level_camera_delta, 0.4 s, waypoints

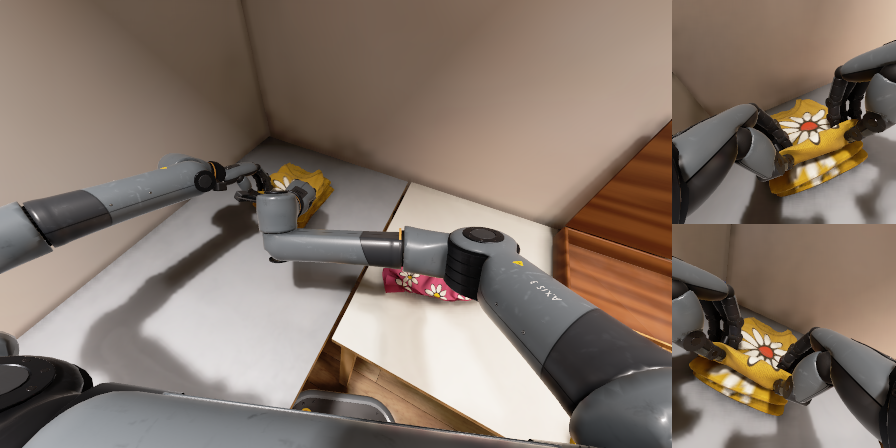R -114 511 476, -19 93 30, 45 -19 87, 8, tips 17 35 123, 25 59 125, 6 60 124, -13 54 121. L -204 509 522, 37 93 3, -43 20 -88, 6, tips 17 -37 122, 25 -58 124, 6 -61 124, -13 -56 121. Base. Camera 1372, 0 78 63, 100 0 0

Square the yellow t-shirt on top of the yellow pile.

R500510500500500500492t500503499i500499499m500499500r500500500 L500509500500500500494t500497499i500503499m500501500r500499500 B500500500
